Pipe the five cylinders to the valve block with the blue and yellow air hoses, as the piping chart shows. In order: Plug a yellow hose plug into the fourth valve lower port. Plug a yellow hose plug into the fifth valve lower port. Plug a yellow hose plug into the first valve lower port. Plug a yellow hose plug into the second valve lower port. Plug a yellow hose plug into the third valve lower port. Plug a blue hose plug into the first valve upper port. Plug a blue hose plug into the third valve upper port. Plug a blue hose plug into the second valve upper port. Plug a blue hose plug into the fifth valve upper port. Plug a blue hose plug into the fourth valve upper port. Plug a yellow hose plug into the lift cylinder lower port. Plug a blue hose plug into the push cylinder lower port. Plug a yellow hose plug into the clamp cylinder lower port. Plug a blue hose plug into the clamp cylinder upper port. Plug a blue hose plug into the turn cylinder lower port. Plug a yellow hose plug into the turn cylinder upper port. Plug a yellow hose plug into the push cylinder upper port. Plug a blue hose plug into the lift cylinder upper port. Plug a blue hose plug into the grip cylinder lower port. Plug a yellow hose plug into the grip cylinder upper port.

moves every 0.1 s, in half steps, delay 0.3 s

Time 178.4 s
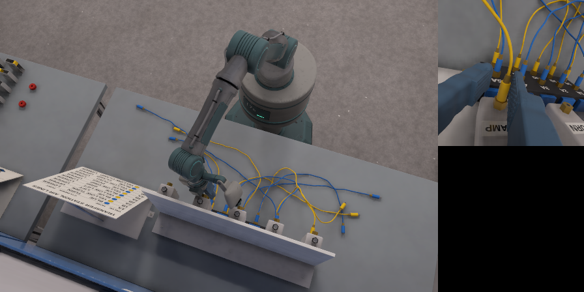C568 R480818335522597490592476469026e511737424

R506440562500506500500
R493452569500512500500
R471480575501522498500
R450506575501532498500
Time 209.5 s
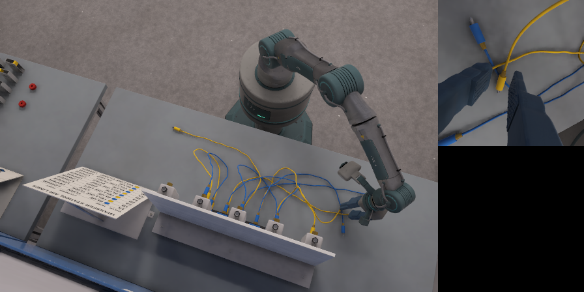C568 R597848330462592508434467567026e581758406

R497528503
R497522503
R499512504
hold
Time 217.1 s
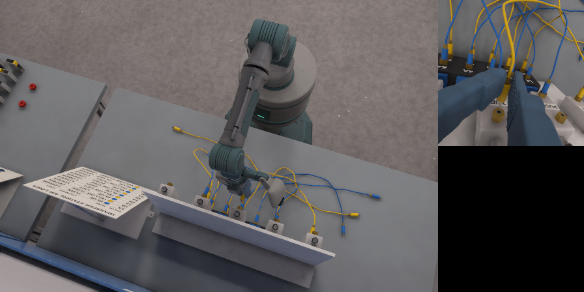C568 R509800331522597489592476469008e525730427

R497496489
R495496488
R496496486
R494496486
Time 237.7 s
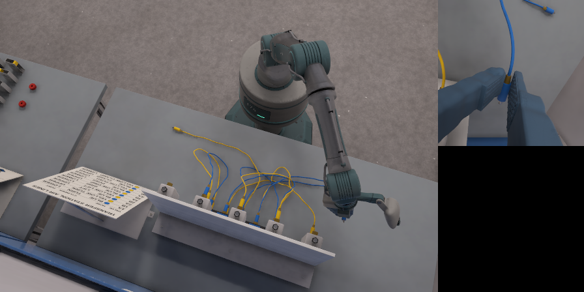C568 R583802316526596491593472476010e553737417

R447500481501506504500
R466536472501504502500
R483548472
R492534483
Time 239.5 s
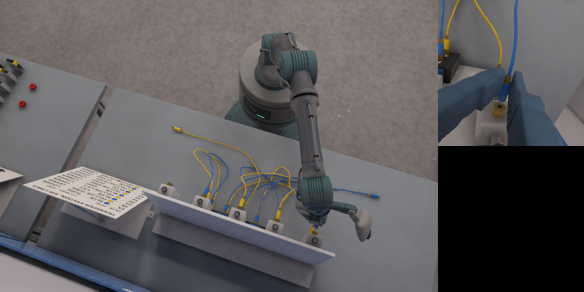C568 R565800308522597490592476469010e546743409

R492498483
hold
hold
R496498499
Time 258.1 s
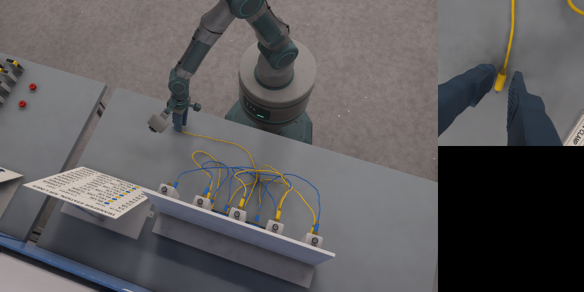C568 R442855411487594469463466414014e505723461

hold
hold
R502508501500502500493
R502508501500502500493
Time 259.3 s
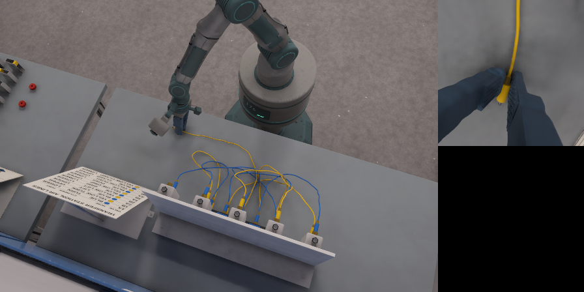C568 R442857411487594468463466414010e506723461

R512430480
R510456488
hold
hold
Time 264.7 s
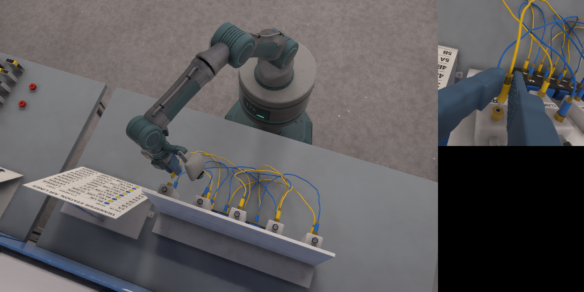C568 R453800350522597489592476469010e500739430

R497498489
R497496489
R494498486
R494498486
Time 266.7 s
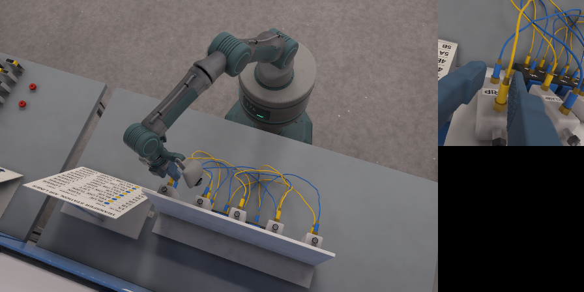C568 R451800345522597490592476469034e497743425

R519446545
R527432561499500502500
R536432572501500504500
R550440580504500507500
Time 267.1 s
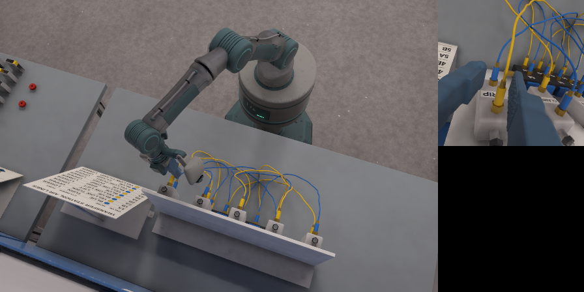C568 R453796349522597490592476469034e500738430

R560454583508500508500
R567464581508500508500
R565470578507500510500
R558476568506500508500
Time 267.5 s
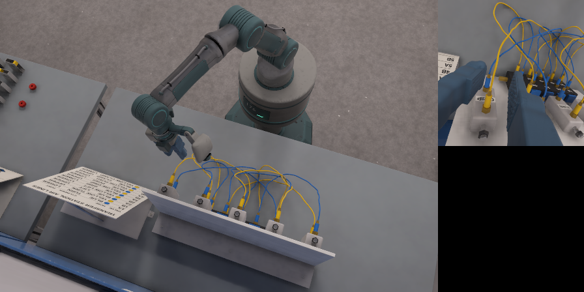C568 R461784364519598491592479468034e512726444

R548482553505500505500
R527490528503498503500
R511494511
hold
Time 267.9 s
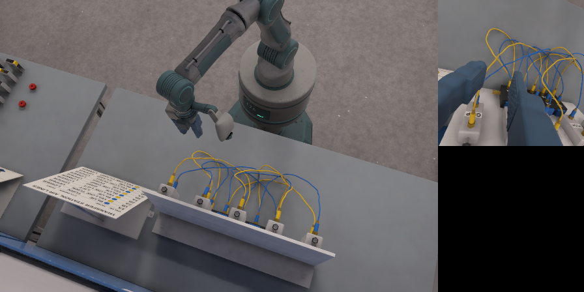C568 R473779378512599494593486467034e524718457

hold
hold
hold
hold
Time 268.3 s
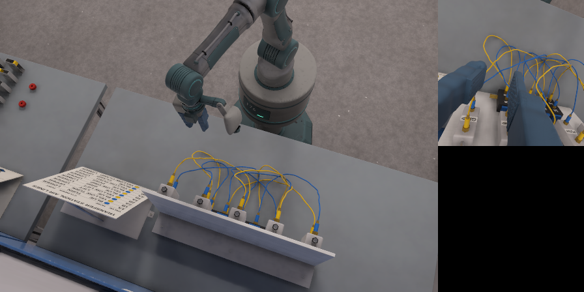C568 R475778380511599496594488468034e526717458

hold
hold
hold
hold
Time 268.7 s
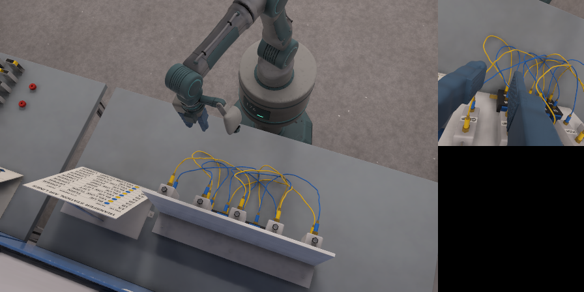C568 R475778380512599496594488468034e526717458

hold
hold
hold
hold
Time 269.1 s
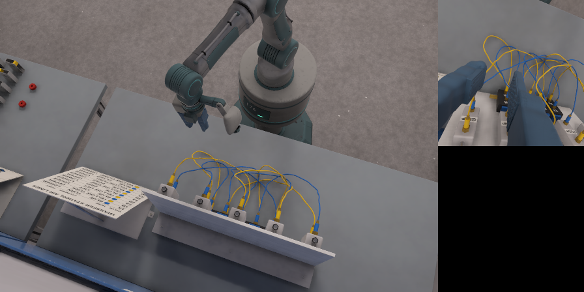C568 R475778380512599496594488468034e526717458

done
